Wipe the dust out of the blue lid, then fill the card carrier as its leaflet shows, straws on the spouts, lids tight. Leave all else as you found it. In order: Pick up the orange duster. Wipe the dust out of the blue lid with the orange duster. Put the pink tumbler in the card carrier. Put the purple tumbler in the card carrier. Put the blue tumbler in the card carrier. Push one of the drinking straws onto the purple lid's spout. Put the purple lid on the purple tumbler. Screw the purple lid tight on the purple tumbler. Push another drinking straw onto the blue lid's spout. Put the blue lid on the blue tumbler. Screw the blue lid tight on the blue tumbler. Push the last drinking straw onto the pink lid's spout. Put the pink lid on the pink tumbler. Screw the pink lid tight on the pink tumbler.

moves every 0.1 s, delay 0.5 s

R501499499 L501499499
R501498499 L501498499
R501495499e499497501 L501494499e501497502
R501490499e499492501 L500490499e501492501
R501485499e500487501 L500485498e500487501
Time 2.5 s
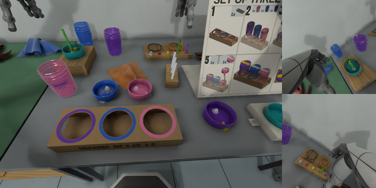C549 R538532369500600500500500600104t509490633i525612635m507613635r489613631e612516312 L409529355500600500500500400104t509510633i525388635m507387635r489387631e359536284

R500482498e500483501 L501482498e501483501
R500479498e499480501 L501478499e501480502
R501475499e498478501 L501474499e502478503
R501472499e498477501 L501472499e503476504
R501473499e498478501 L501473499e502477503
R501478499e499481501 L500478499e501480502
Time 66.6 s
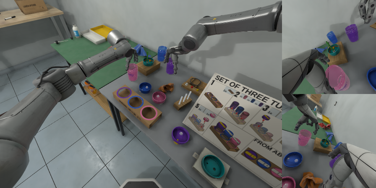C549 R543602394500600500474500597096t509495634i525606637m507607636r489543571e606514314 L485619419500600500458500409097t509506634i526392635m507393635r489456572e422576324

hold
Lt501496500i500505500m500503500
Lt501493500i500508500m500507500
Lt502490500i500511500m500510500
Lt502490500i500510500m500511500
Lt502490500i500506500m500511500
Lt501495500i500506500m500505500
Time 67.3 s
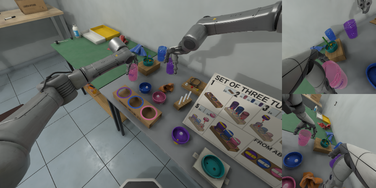C549 R543602394500600500474500597096t509495634i525606637m507607636r489543571e606514314 L485625419500600500458500409095t510505634i526394635m507393635r489456572e422578323

Lt500499500i500502500m500500499
Lt500492500i500505500m500503499r500500499
Lt501484500i499507500m500506499r500500497
Lt501480499i499509500m500508499
Lt501481499i499510500r500500497
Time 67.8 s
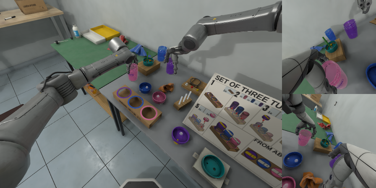C549 R543602394500600500474500597096t509495634i525606637m507607636r489543571e606514314 L485624419500600500458500409072t511494634i526405635m507406635r489456572e422578323

Lt501481499i499511500m500509499r500500497
Lt501481499r500500497
Lt501481499r500500497
Lt501481499r500499497
L500496499t501481499r500499497
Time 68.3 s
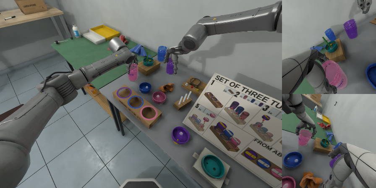C549 R543602394500600500474500597096t509495634i525606637m507607636r490543571e606514314 L485624419500600500458500409070t512492634i526406635m507407635r489456569e422578323

L500490499t501481499r500499497
L500480498t501481499r500499497
L499470498t501481499
L499460499t501481499i499511500r500499498
L499452499t501481499r500499499
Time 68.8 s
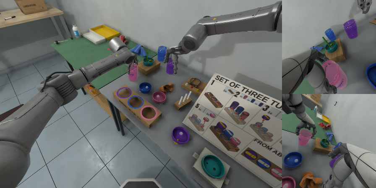C549 R543602394500600500474500597096t509495634i525606637m507607636r490543571e606514314 L485624419500600500458500409070t512493634i526406635m507407635r489456564e423578323

L500449497t501481499e499470508
L501449495500501500500t500481499e499471507
L503457486500505500500t500481499
L507471472500510500500t500481499
L511485460499514500500t500481499
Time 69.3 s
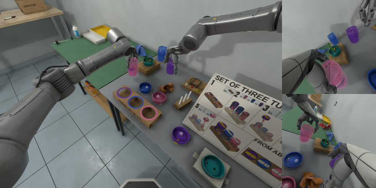C549 R543602394500600500474500597096t509495634i525606637m507607636r489543571e606514314 L485608419500600500458500409069t512492634i526406635m507408635r489454560e421571325

L514494451499517500500t500481499
L516498447499519500500t500481499m500508500
L516501446499520500500t500481499
L516500447499520499500t500481499
L516500447498520499500t500481499e488504494
